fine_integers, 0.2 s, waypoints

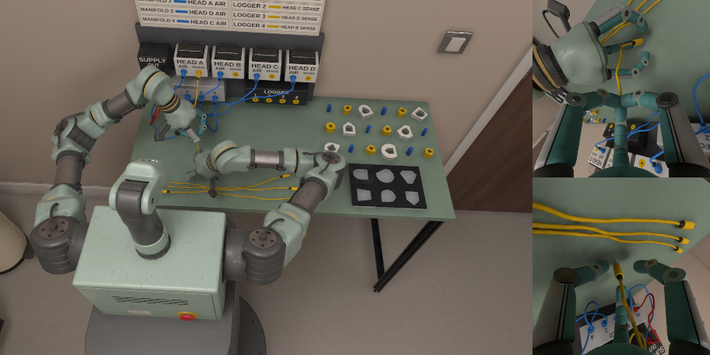R 439 -1 896, 34 47 -81, 17 82 55, 42, tips 0 -29 147, 25 14 147, -25 15 146. L 475 -15 1022, 1 -42 -91, 8 90 -42, 0, tips 0 7 133, 6 -4 133, -6 -5 133. Base. Camera -296 -199 2035, 53 -2 -85, 4 -100 5
43937,-120,89632,3748,27252,7794,4151,0,-2857,14668,2488,1435,14667,-2493,1477,14644,47483,-1450,102209,1135,30410,-6708,0,0,690,13335,622,-430,13291,-613,-469,13316,0,0,0

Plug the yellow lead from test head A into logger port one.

44050,125,89550,3760,27248,7810,4130,0,-2854,14673,2476,1428,14672,-2479,1474,14650,47471,-1466,102217,1137,30412,-6703,993,0,-813,12051,-1343,758,11328,1320,754,11340,4,-3,0
